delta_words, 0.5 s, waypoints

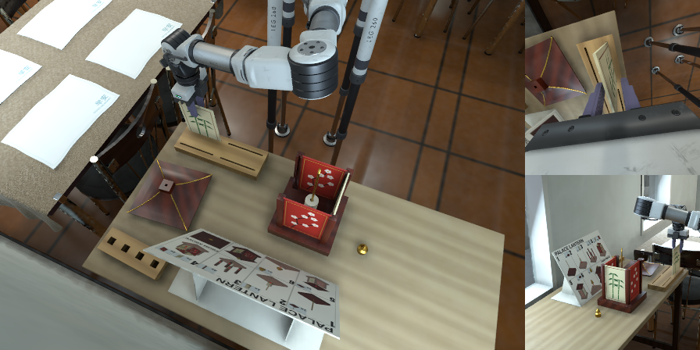R -216 765 655, 0 100 0, 41 0 91, 30. Base. Camera 929, -2 88 48, 100 3 0

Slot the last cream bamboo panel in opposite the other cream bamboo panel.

R down 1 near 2 tipaway 0 close 30 B500500500
